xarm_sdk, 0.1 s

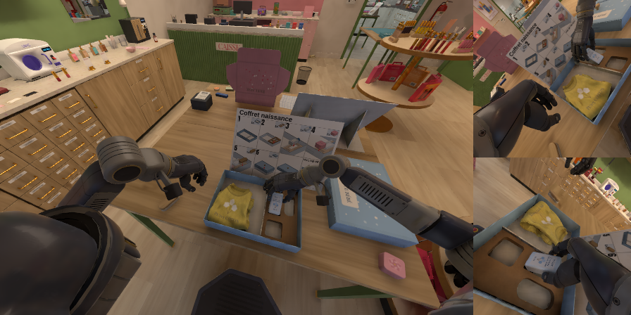R 433 -66 63, -5 0 -100, 3 100 0, 40, tips 18 28 126, 23 83 128, 2 83 130, -12 106 120, -25 82 104. L 340 209 193, 0 0 -100, -90 44 0, 15, tips 15 -32 125, 21 -62 125, 4 -62 126, -13 -62 122, -28 -64 109. Base. Head 14 48. Camera 110 20 618, 65 17 -74, 25 -97 0
right.set_servo_cartesian([433.1, -66.3, 62.7, 179.9, -3.0, 178.5])
right.set_gripper_position(355)
right.move_thumb(17.9, 27.8, 125.9)
right.move_index(22.8, 83.1, 127.9)
right.move_middle(1.5, 82.6, 129.6)
right.move_ring(-12.5, 106.2, 119.8)
right.move_little(-24.9, 81.5, 103.7)
left.set_servo_cartesian([339.6, 208.8, 193.0, 180.0, 0.0, -116.0])
left.set_gripper_position(133)
left.move_thumb(15.2, -31.8, 124.6)
left.move_index(20.7, -62.1, 125.3)
left.move_middle(3.9, -61.5, 125.5)
left.move_ring(-12.9, -62.4, 121.9)
left.move_little(-27.9, -64.0, 108.9)
base.move(0.0, 0.0, 0.0)
head.move(14.4, 47.6)

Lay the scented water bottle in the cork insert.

right.set_servo_cartesian([435.7, -66.2, 59.1, 179.8, -2.6, 178.5])
right.set_gripper_position(225)
right.move_thumb(17.8, 35.2, 124.4)
right.move_index(23.5, 79.7, 128.0)
right.move_middle(2.2, 79.0, 128.9)
right.move_ring(-12.4, 106.0, 119.8)
right.move_little(-24.8, 81.2, 103.7)
left.set_servo_cartesian([339.6, 208.9, 193.0, 180.0, 0.0, -116.0])
left.set_gripper_position(131)
left.move_thumb(15.3, -31.6, 124.7)
left.move_index(20.7, -61.3, 126.0)
left.move_middle(3.9, -61.4, 125.5)
left.move_little(-27.8, -64.1, 108.9)
base.move(-0.1, 0.1, 0.0)
